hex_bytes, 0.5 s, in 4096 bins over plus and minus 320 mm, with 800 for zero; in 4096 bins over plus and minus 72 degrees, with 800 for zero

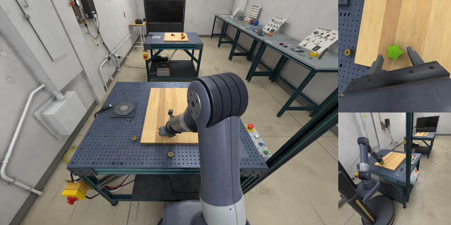R -18 629 505, -23 84 50, 91 1 41, 69. Base. Head 0 43. Camera 691, 0 68 73, 100 0 0

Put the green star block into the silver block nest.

7FD7FF814800800800BD7800800800800800
